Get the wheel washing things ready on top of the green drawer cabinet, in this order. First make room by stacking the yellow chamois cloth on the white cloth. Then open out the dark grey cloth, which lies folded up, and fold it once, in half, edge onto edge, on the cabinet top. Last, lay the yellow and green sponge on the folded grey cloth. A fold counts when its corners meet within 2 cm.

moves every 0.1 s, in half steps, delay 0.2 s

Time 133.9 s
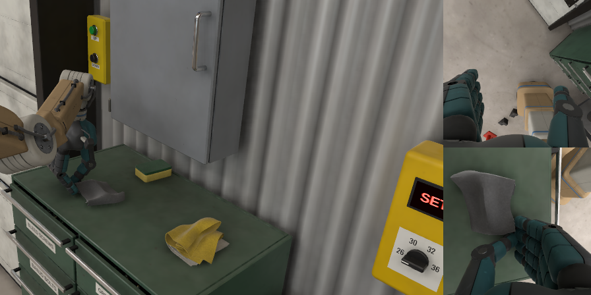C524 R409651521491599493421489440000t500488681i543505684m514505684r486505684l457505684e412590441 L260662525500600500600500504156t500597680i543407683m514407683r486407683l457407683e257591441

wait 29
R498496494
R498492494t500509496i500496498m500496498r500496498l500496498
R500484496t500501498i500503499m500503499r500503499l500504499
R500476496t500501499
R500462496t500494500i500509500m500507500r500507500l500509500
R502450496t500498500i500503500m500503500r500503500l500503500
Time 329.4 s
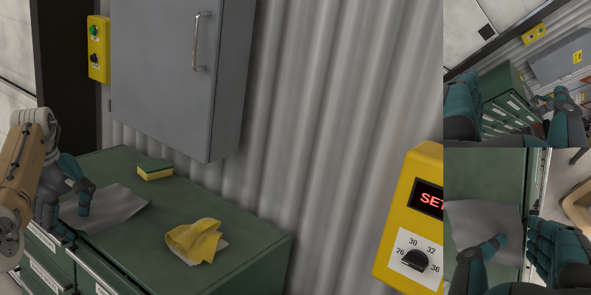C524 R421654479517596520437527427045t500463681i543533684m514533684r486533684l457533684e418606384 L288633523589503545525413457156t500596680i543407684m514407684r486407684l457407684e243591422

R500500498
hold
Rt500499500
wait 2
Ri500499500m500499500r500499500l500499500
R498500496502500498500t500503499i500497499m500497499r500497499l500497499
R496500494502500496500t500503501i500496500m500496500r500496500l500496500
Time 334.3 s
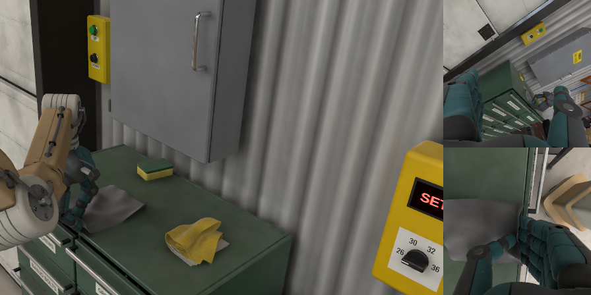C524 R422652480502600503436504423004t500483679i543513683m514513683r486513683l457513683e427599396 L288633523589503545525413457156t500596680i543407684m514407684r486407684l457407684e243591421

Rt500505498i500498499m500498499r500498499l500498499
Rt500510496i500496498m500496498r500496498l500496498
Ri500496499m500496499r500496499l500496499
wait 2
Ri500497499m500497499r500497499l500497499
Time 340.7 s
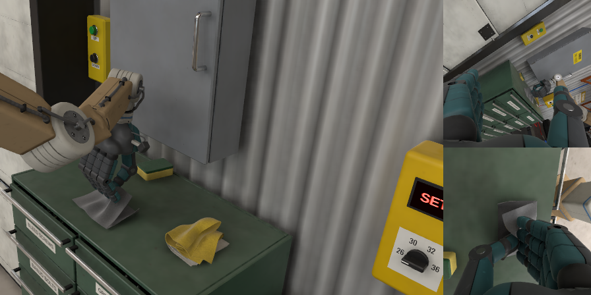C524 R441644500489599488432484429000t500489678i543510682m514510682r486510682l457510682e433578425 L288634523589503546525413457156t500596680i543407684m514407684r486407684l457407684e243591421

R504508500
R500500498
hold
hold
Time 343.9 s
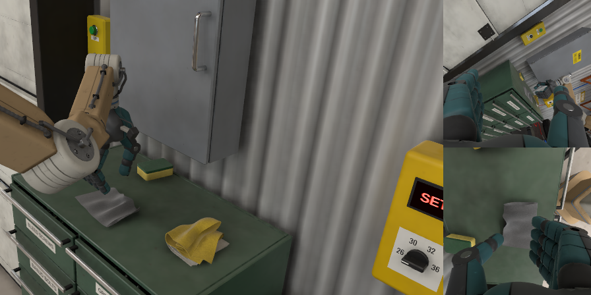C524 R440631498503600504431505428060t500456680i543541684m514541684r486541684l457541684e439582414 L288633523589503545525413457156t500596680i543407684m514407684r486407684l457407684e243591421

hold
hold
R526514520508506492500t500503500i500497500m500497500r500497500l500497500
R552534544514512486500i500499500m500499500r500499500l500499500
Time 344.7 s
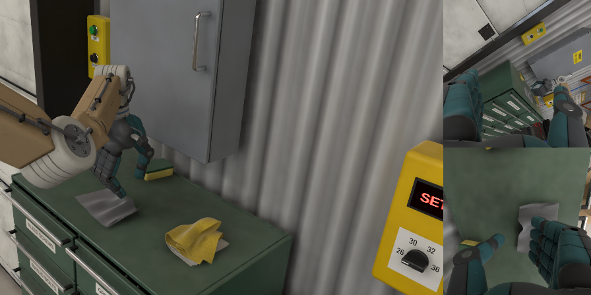C524 R451640508511599510426515435053t500460680i543539683m514539683r486539683l457539683e437582417 L288634523589503546525413457156t500596680i543407684m514407684r486407684l457407684e243591421

R500522494t500510498i500496499m500496499r500496499l500496499
R500522492t500501500i500498500m500498500r500498500l500498500
R506516490t500506499i500496499m500496499r500496499l500496499
R510508488t500497501i500499500m500499500r500499500l500499500
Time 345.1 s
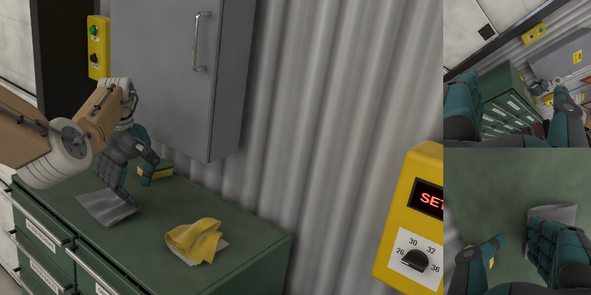C524 R454646510514598512425519436045t500465680i543535683m514535683r486535683l457535683e435583418 L288633523589503545525413457156t500596680i543407684m514407684r486407684l457407684e243591421

R512500482
R514496478
R514494478
R512496480
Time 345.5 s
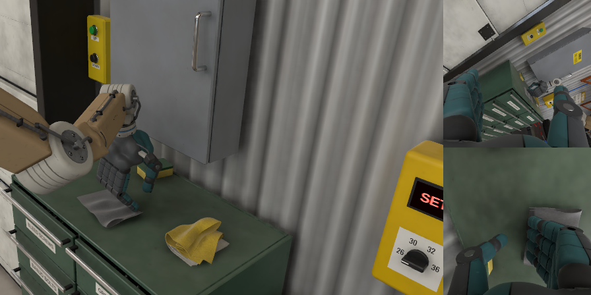C524 R456648507515598513425519436043t500465680i543533683m514533683r486533683l457533683e436584416 L288634524589503545525413457156t500596680i543407684m514407684r486407684l457407684e243591421

R508496486
hold
hold
hold
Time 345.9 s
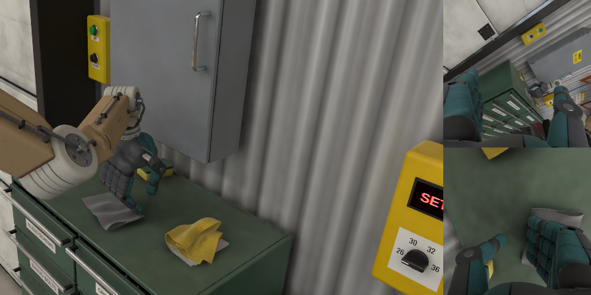C524 R459648504514598513425519436044t500463680i543533683m514533683r486533683l457533683e439584412 L288633523589503545525413457156t500596680i543407684m514407684r486407684l457407684e243591421

hold
R498496496
R498498496
R498500498
R498502498
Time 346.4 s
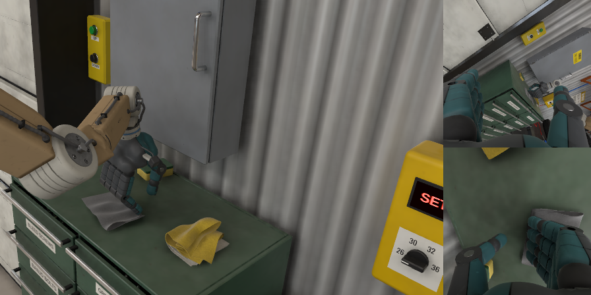C524 R459648504515598513425519436044t500463680i543533683m514533683r486533683l457533683e439584412 L288633523589503545525413457156t500596680i543407684m514407684r486407684l457407684e243591421

R498500498
R498498498
R498498498
hold
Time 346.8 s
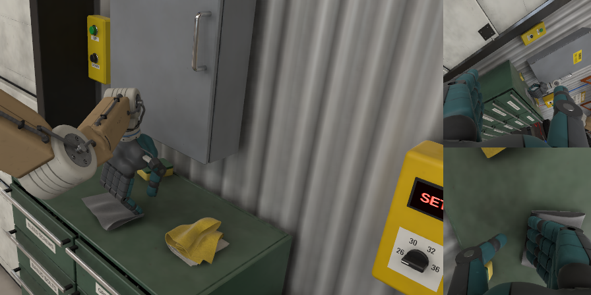C524 R459650504514598513425519436044t500463680i543533683m514533683r486533683l457533683e438584413 L288634523589503545525413457156t500596680i543407684m514407684r486407684l457407684e243591421

hold
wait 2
R496474496i500501501m500501501
R496454498500502500500t500498500i500503501m500503501r500503501l500503501
R490452502502510500500r500502500
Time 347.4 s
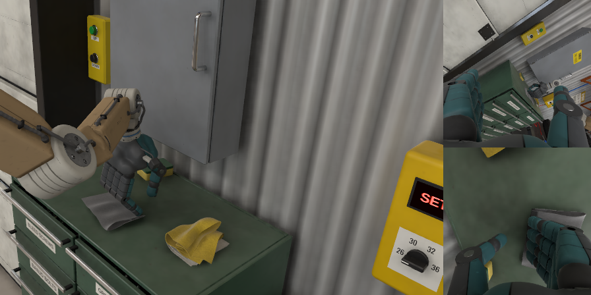C524 R459649504514598513425519436045t500463680i543533683m514533683r486533683l457533683e438584413 L288634523589503545525413457156t500596680i543407684m514407684r486407684l457407684e243591421

R478460506504518502500t500497500i500503500m500503500r500503500l500503500
R468466510506526502500t500496500i500503500m500503500r500503500l500503500
R464468512508530504500t500497500i500502500m500502500r500502500l500502500
R462472512508532504500t500495500i500504500m500504500r500504500l500504500
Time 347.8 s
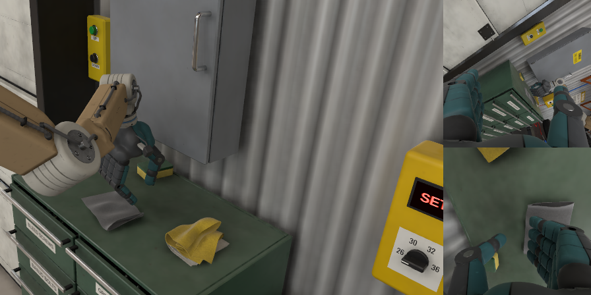C524 R456641506515598514419520444049t500462680i543536684m514536684r486536684l457536684e440582413 L288633523589503545525413457156t500596680i543407684m514407684r486407684l457407684e243591421

R462474512508532504500t500497500i500502500m500502500r500502500l500502500
R462474512508530504500t500494500i500506500m500506500r500506500l500506500
R462472512508530504500t500497500i500502500m500502500r500502500l500502500
R460472512506532504500t500493500i500506500m500506500r500506500l500506500
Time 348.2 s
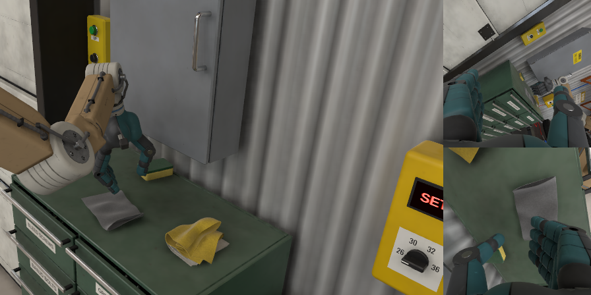C524 R447635509516597516407520470057t500458680i543540684m514540684r486540684l457540684e436584416 L288633523589503545525413457156t500596680i543407684m514407684r486407684l457407684e243591421

R462474512506530504500i500505500m500505500r500505500l500505500
R476484506504518502500
hold
hold
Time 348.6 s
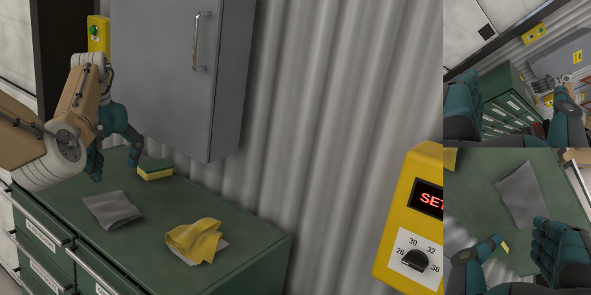C524 R440631512516597517402518489066t500453680i543545684m514545684r486545684l457545684e432584419 L288634524589503545525413457156t500596680i543407684m514407684r486407684l457407684e243591421

hold
hold
hold
R496496502510510500500t500498500i500501500m500501500r500501500l500501500
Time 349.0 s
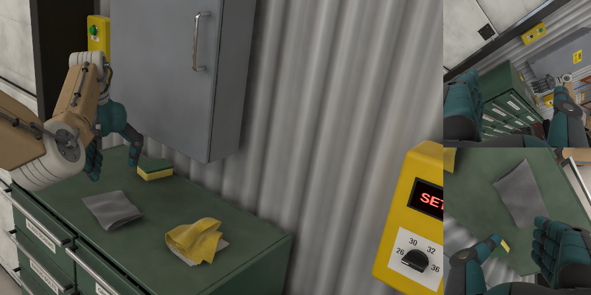C524 R440631512517597517402519490069t500451680i543546684m514546684r486546684l457546684e432585419 L288633523589503545525413457156t500596680i543407684m514407684r486407684l457407684e243591421

R496496506518522502500t500497500i500502500m500502500r500502500l500502500
R496496506520526502500
R498496506520524502500t500497500i500502500m500502500r500502500l500502500
R498498506520524502500i500502500m500502500r500502500l500502500
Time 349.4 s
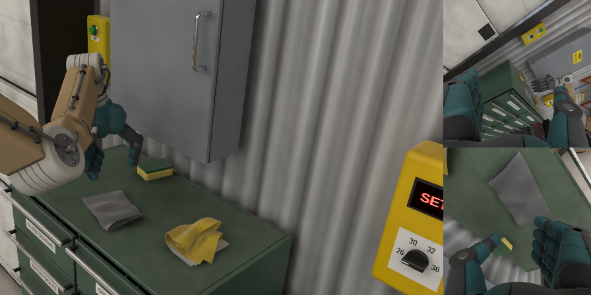C524 R440630513518596523402518502071t500450680i543547684m514547684r486547684l457547684e432586417 L288634523589503545525413457156t500596680i543407684m514407684r486407684l457407684e243591421

R498498506520524502500t500497500i500503500m500503500r500503500l500503500
R496496508520524500500i500502500m500502500r500502500l500502500
R496498508520524500500t500497500i500502500m500502500r500502500l500502500
R496498508522526500500
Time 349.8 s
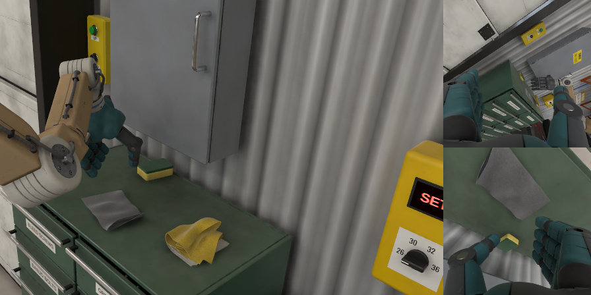C524 R440631516523591535404514525076t500448680i543549684m514549684r486549684l457549684e431590412 L288634523589503545525413457156t500596680i543407684m514407684r486407684l457407684e243591421

R498498506522524502500i500502500m500502500r500502500l500502500
R498498506520524502500t500498500i500502500m500502500r500502500l500502500
R498498508520524500500t500498500i500503500m500503500r500503500l500503500
R498500510520524500500t500498500i500502500m500502500r500502500l500502500
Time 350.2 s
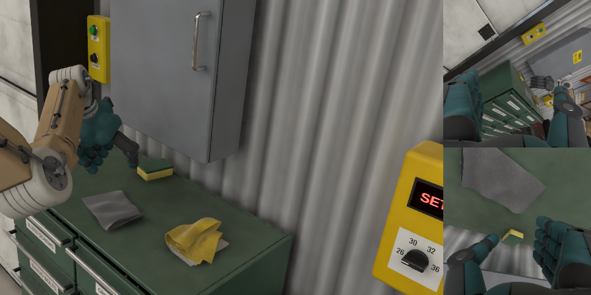C524 R440631518528586543410509542079t500446680i543551684m514551684r486551684l457551684e429593409 L288633523589503545525413457156t500596680i543407684m514407684r486407684l457407684e243591421

R500502510520524500500t500497500i500502500m500502500r500502500l500502500
R500504512520526502500
R502504514520524502500i500502500m500502500r500502500l500502500
R502506516520524500500t500498500
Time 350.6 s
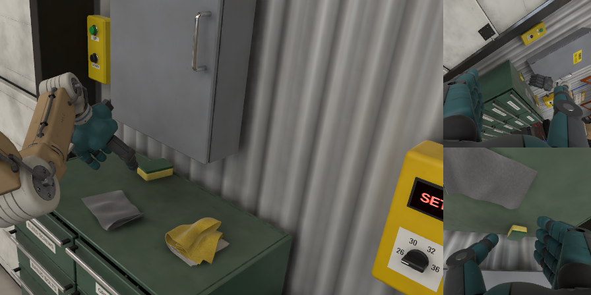C524 R440632521536579549420500560083t500445680i543553684m514553684r486553684l457553684e424596407 L288634523589503545525413457156t500596680i543407684m514407684r486407684l457407684e243591421

R504506518520524500500t500498500i500502500m500502500r500502500l500502500
R504510518522524500500
R506510520522524500500t500498500i500502500m500502500r500502500l500502500
R506512520520524500500
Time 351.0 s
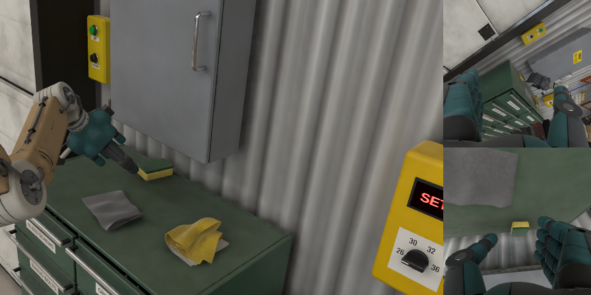C524 R442634526545572553433489573086t500443680i543554684m514554684r486554684l457554684e419599408 L288634523589503546525413457156t500596680i543407684m514407684r486407684l457407684e243591421

R506514522520526502500t500498500i500502500m500502500r500502500l500502500
R506514522520526502500
R506516524520524500500t500498500
R508516524520524500500i500501500m500501500r500501500l500501500
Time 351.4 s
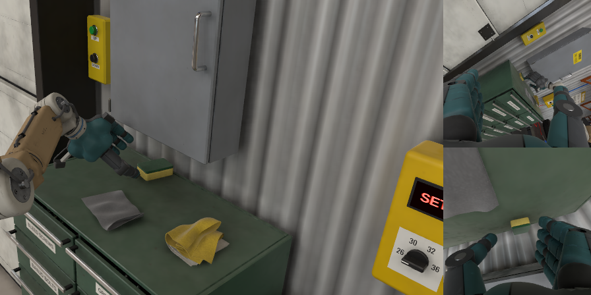C524 R444638532556564553450475583089t500441680i543556684m514556684r486556684l457556684e411599413 L288634524589503546525413457156t500596680i543407684m514407684r486407684l457407684e243591421

R508516522520522500500
R504506512512514500500
R500500500504504500500
hold
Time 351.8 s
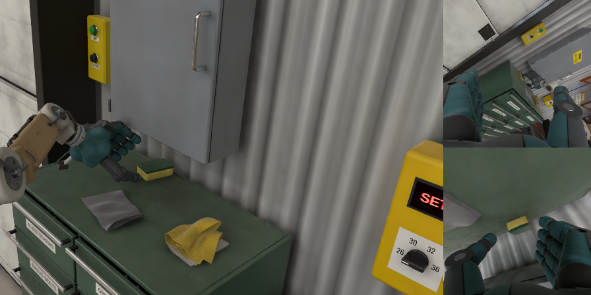C524 R446642537564557551464464586091t500441680i543557684m514557684r486557684l457557684e406597419 L288634524589503546525413457156t500596680i543407684m514407684r486407684l457407684e243591421

R500496496
hold
R502498500
R516502508
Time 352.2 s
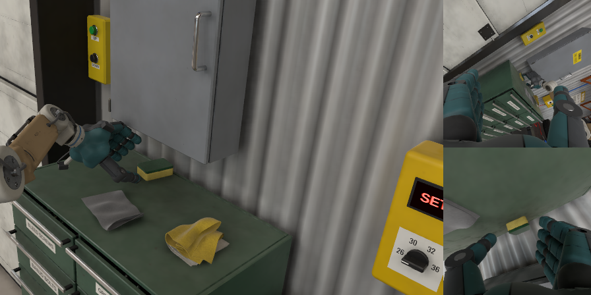C524 R446642537564557552463463586091t500440680i543557684m514557684r486557684l457557684e406597419 L288634523589503545525413457156t500596680i543407684m514407684r486407684l457407684e243591421

R530508520
R536510526
R540502528
R538498528
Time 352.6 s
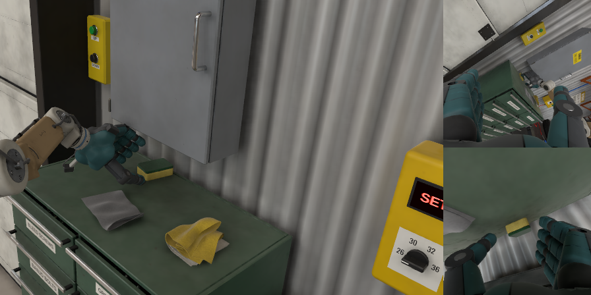C524 R449645539564557552463464586091t500440680i543557684m514557684r486557684l457557684e406595421 L287634523589503546525413457156t500596680i543407684m514407684r486407684l457407684e243591421

R534496522t500501500
R528494518i500499500m500499500r500499500l500498500
R524492514
R518490512
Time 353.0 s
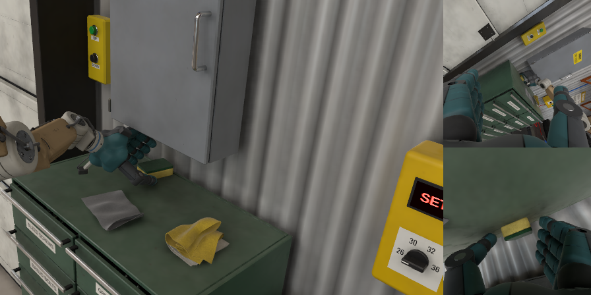C524 R457648545565555552462465585090t500441680i543557684m514557684r486557684l457557684e408590428 L288634524589503545525413457156t500596680i543407684m514407684r486407684l457407684e243591421

hold
Rt500499501
hold
Rt500503501i500497500m500497500r500497500l500497500
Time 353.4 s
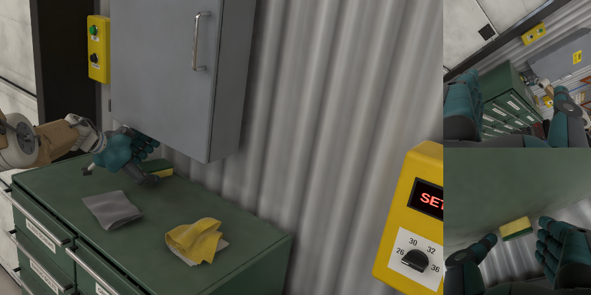C524 R459648546566554552461465585088t500443680i543556684m514556684r486556684l457556684e408587431 L287634524589503545525413457156t500596680i543407684m514407684r486407684l457407684e243591421

R506490502t500505500i500495500m500495500r500495500l500495500
Rt500508500i500493500m500493500r500493500l500493500
R504492502t500512500i500489500m500489500r500489500l500489500
Rt500501500i500499500m500499500r500499500l500499500
Rt500504500i500498500m500498500r500498500l500498500
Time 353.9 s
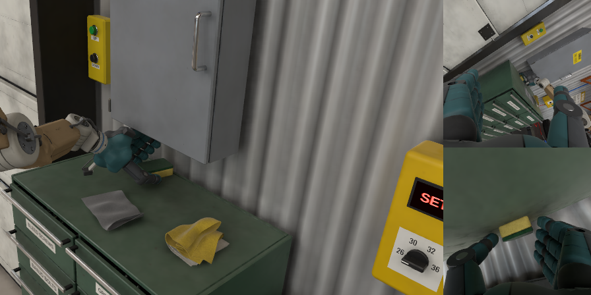C524 R459648546566554552462464585078t500447680i543550684m514550684r486550684l457550684e408586432 L288634524589503545525413457156t500596680i543407684m514407684r486407684l457407684e243591421

Rt500507499i500497500m500497500r500497500l500497500
Rt500508499
hold
Rt500507499i500496499m500496499r500496499l500496499
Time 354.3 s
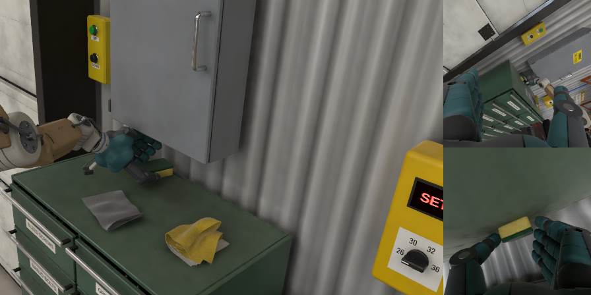C524 R460648547565555552462464585070t500452680i543547684m514547684r486547684l457547684e408586432 L288634524589503545525413457156t500596680i543407684m514407684r486407684l457407684e243591421

Rt500506499i500495499m500495499r500495499l500495499
Rt500506499
Ri500496500m500496500r500496500l500496500
Rt500505500i500496500m500496500r500496500l500496500
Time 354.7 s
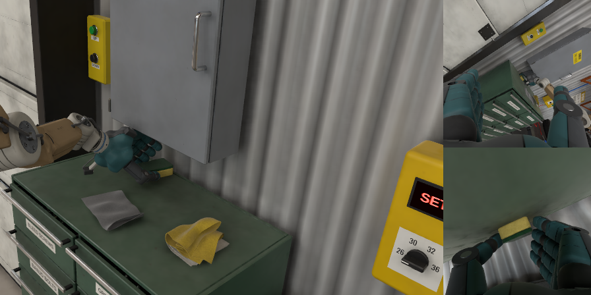C524 R459648547565555552462464585058t500459679i543542683m514542683r486542683l457542683e408586432 L288634524589503545525413457156t500596680i543407684m514407684r486407684l457407684e243592421

hold
Rt500505500i500497500m500497500r500497500l500497500
Rt500505500i500497500m500497500r500497500l500497500
Ri500497500m500496500r500497500l500497500
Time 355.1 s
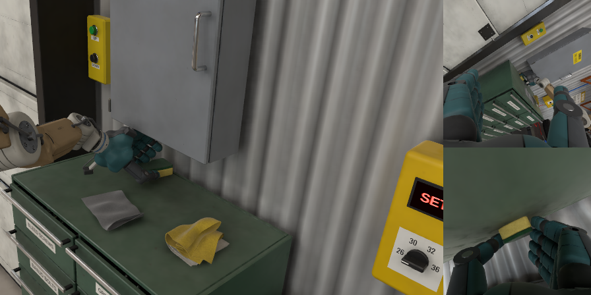C524 R459648547565555552462464585051t500462679i543539683m514539683r486539683l457539683e408586432 L287634524589503545525413457156t500596680i543407684m514407684r486407684l457407684e243591421

Rt500505500i500496500r500496500l500496500
Rm500496500
Rt500505499i500496500r500496500l500496500
Rt500505499m500496500
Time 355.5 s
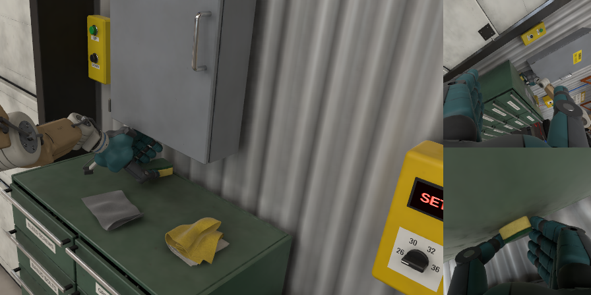C524 R459648547565555552462464585046t500465679i543536683m514536683r486536683l457536683e408586432 L287634524589503545525413457156t500596680i543407684m514407684r486407684l457407684e243591421

Rt500505499i500496500r500496500l500496500
R498490494t500505499
R486488486t500505499m500497499
R470482474t500505499i500497499m500497499r500497499l500497499
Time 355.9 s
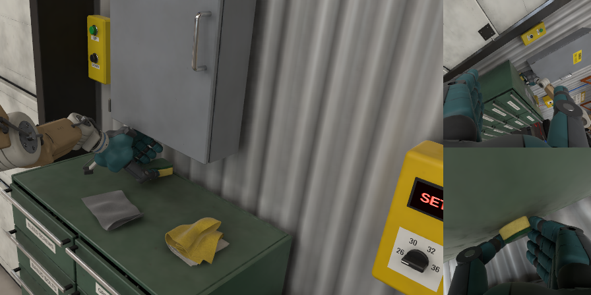C524 R459648547565555552462463585042t500466679i543534683m514534683r486534683l457534683e408586432 L287634524589503545525413457156t500596680i543407684m514407684r486407684l457407684e243591421

R454476464t500505499i500497499m500497499r500497499l500497499
R446470456
R444464450i500497500m500497500r500497500l500497500
R446464446
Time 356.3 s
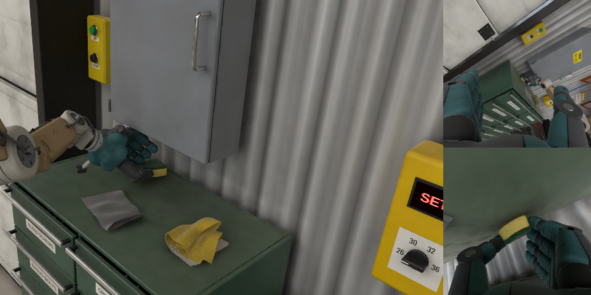C524 R454646542564557552463463585039t500468679i543532683m514532683r486532683l457532683e408592425 L288634524589503545525413457156t500596680i543407684m514407684r486407684l457407684e243592421

R460474436
R476488422t500504500
R488492414t500502500r500499500l500499500
R492492410t500501500i500499500m500499500
